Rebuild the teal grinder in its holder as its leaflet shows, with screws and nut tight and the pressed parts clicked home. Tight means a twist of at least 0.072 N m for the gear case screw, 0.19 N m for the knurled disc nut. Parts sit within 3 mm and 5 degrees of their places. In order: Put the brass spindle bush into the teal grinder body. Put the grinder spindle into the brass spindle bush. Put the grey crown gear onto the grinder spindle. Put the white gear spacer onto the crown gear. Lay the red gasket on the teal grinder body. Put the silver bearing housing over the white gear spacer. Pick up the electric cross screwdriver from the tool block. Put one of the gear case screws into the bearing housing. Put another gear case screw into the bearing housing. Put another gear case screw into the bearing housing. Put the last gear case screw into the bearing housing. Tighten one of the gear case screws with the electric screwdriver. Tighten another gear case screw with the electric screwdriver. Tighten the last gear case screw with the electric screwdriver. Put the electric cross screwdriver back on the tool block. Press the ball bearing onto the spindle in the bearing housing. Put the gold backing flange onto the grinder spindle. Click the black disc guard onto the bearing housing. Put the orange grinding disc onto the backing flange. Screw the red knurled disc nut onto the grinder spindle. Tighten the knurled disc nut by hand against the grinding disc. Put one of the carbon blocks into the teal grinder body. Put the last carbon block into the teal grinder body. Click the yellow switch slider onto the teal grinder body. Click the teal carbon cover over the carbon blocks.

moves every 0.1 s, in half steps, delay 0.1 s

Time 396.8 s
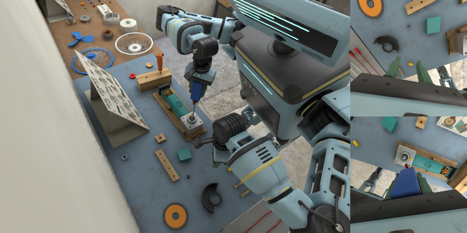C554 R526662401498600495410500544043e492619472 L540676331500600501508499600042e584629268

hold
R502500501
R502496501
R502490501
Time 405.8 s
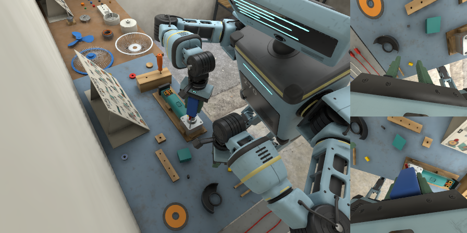C554 R520662380498600495410500544043e491619452 L540676331500600501508499600042e584629268

hold
hold
hold
hold
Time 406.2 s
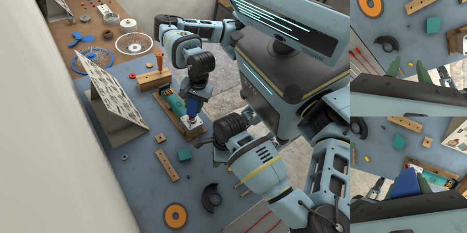C554 R520662380497600495410500544043e491619452 L540676331500600501508499600042e584629268

hold
hold
hold
hold
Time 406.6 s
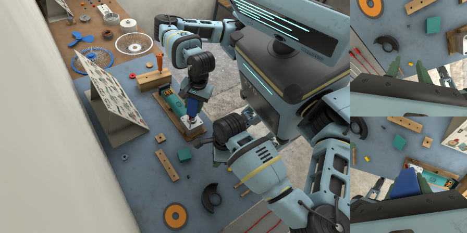C554 R520662380497600495410500544043e491619452 L540676331500600501508499600042e584629268

hold
hold
hold
R500506500
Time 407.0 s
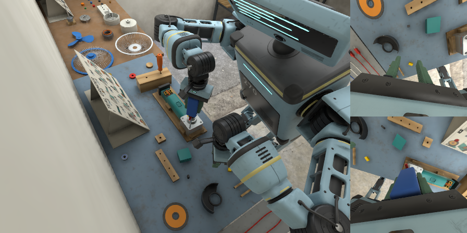C554 R520662380498600495410500543043e491619452 L540676331500600501508499600042e584629268

hold
hold
hold
hold
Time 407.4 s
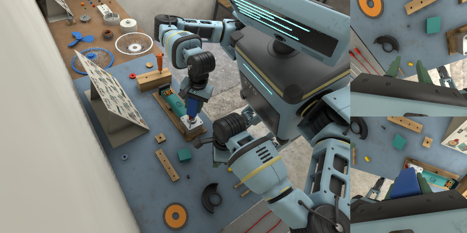C554 R520663380497600495410500544043e491619452 L540676331500600501508499600042e584629268

hold
hold
hold
hold
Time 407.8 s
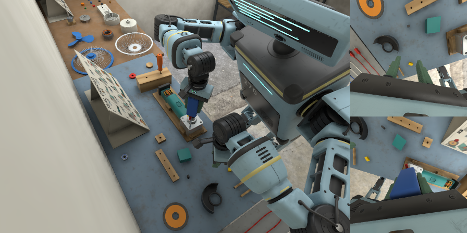C554 R520662380497600495410500543043e491619452 L540676331500600501508499600042e584629268

R500502500
R500496500
R500490500
R500486500
